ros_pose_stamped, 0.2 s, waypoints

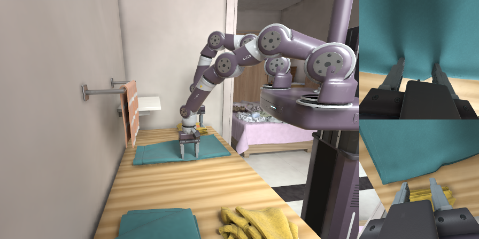R 438 -343 869, 0 0 -100, 96 26 0, 45. L 465 -75 797, 0 0 -100, -96 -26 0, 60. Base. Camera 405 776 1212, 12 -96 -26, -99 -11 -3
right_pose: {position: {x: 0.4377, y: -0.3428, z: 0.8695}, orientation: {x: -0.607, y: -0.794, z: -0.001, w: 0.003}}
right_gripper: {position: 0.0447}
left_pose: {position: {x: 0.4646, y: -0.0753, z: 0.7970}, orientation: {x: 0.795, y: -0.607, z: -0.002, w: 0.000}}
left_gripper: {position: 0.0595}
base: {forward: 0.0000, left: 0.0000, turn_left: 0.000}

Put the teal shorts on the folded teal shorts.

right_pose: {position: {x: 0.4484, y: -0.3346, z: 0.8648}, orientation: {x: -0.607, y: -0.795, z: -0.001, w: 0.003}}
right_gripper: {position: 0.0617}
left_pose: {position: {x: 0.4644, y: -0.0755, z: 0.7950}, orientation: {x: 0.795, y: -0.607, z: -0.002, w: 0.001}}
base: {forward: 0.0001, left: -0.0002, turn_left: 0.000}
